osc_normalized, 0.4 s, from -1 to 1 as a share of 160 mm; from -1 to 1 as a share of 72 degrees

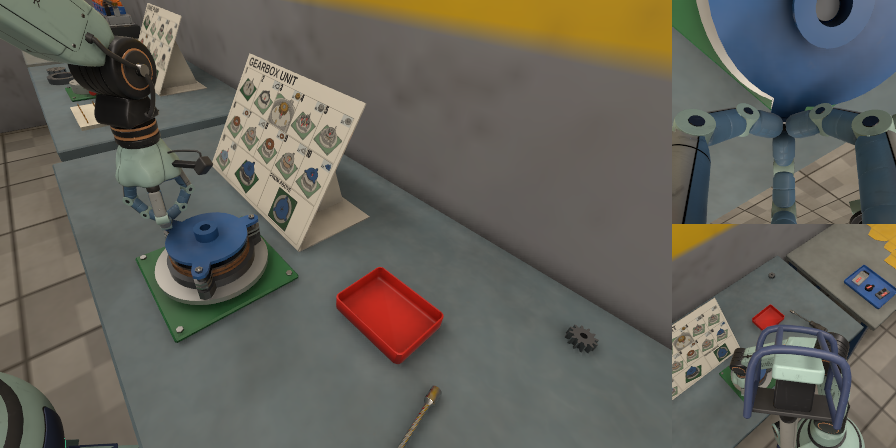R 237 255 89, 0 0 -100, -81 -59 1, 4, tips 0 -10 133, 9 6 133, -9 5 133. Base. Camera 350 -281 465, 28 73 -62, 94 -33 3

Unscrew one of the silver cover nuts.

[0.023, -0.050, 0.061, 0.002, -0.001, -0.494, 1.00, 0.000, 0.007, -0.004, 0.006, 0.006, 0.006, 0.000, 0.000, 0.000, 0.000, 0.000, 0.000]
